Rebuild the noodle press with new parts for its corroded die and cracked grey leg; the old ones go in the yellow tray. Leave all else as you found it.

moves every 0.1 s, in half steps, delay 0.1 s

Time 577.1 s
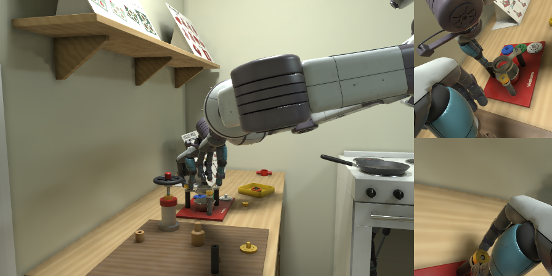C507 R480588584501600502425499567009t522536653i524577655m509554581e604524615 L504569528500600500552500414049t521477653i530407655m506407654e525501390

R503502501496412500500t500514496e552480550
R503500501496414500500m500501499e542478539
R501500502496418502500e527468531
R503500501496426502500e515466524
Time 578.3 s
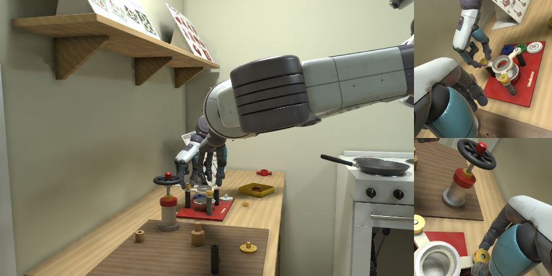C507 R480588584499600501431500428009t522538653i523578655m509556579e607519620 L504569528500600500552500414049t521477653i530407655m506407654e525501390

R501502502501416497500e415490426
R501500502501412497500e403482410
R501502502500418496500e400476401
R501502502500438496500e416474410
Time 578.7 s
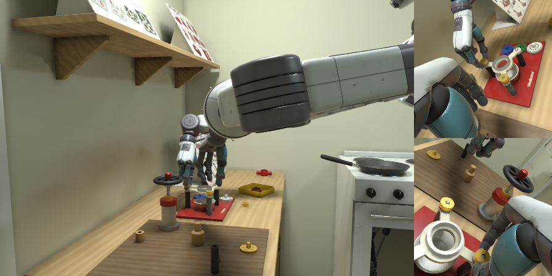C507 R480588584498600500491499400009t522538653i523578655m509556579e587517602 L504569528500600500552500414049t521477653i530407655m506407654e525501391

R501500502503460496500
R501500502504480498500
hold
hold
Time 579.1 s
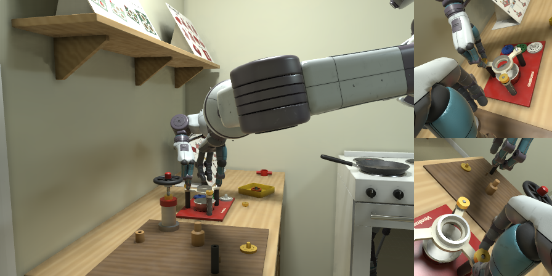C507 R480588584499600500510500400009t522538653i523578655m509556579e580514593 L504569528500600500552500414049t521477653i530407655m506407654e525501391

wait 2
R501500502t500508498i502488497
Rt500503499i501496499
Rt500499500i500501500
hold
Rt500499500
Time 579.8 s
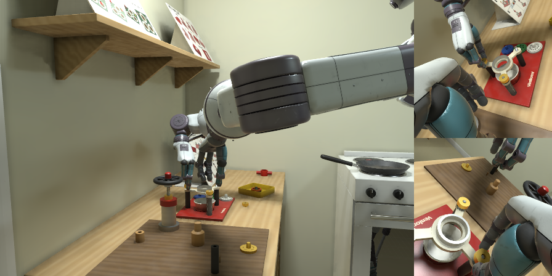C507 R480588584499600500510500400011t521537653i523580655m509556579e580514593 L504568528500600500552500414049t521477653i530407655m506407654e525501390

Rt500499500i500500499
Rt500497500i499502500
Rt500495500i499505500m500499504
Rm500499508
Ri500502500m500498509
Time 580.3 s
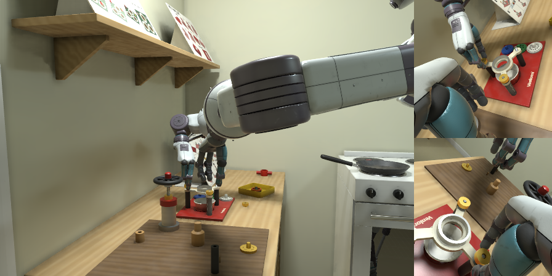C507 R480588584499600500510501400018t521532653i522585655m509554583e580514593 L504569528500600500552500414049t521477653i530407655m506407654e525501390

R500500500500504500500m500497505
R500500500500524500500m500499504
R500500500500548500500m500500503
R502500504500572500500
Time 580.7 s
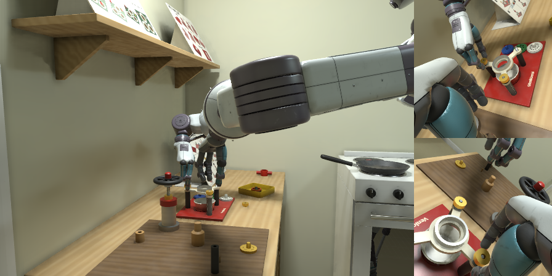C507 R480588584500600501492501400017t521531653i523586655m509552590e586516600 L504569527500600500552500414049t521477653i530407655m506407654e525501390

R502498504498588501500m500501502e597518598
R503498501497590504500m500501502e596508590
R501498497497584504500m500501502e582500573
R501500497497576504500m500501501e565492557
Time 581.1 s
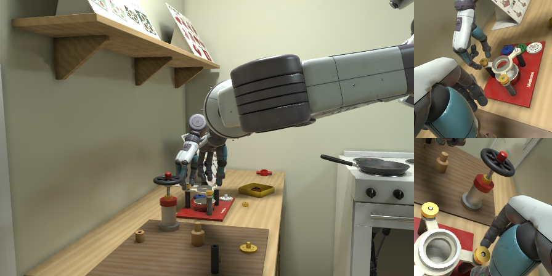C507 R480588585501600502441502419018t521531653i523586655m509553592e600518614 L504568528500600500552500414049t521477653i530407655m506407654e525501390

R501500497497568504500
R501498497498564505500
R501498497500562504500e531494522
R500500500499562503500
